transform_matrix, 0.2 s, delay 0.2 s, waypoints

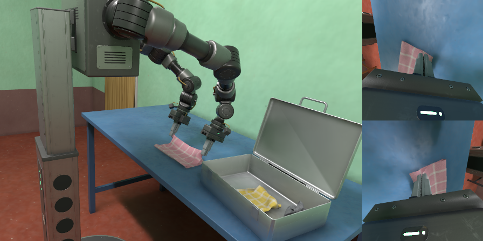R 469 -161 53, -42 2 -91, -91 -4 42, 1. L 459 103 53, -42 -1 -91, 90 5 -42, 2. Base. Camera -268 -1038 541, 54 79 -29, 84 -54 8
right matrix: 0.023 -0.907 -0.421 0.469 -0.999 -0.036 0.021 -0.161 -0.034 0.420 -0.907 0.053; gripper: 0.001
left matrix: -0.055 0.905 -0.422 0.459 0.998 0.054 -0.014 0.103 0.010 -0.423 -0.906 0.053; gripper: 0.002
base: 0.000 0.000 0.000

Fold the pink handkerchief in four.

right matrix: 0.024 -0.907 -0.420 0.474 -0.999 -0.035 0.020 -0.161 -0.033 0.419 -0.907 0.035; gripper: 0.000
left matrix: -0.054 0.904 -0.424 0.464 0.998 0.053 -0.015 0.103 0.009 -0.424 -0.905 0.034; gripper: 0.000
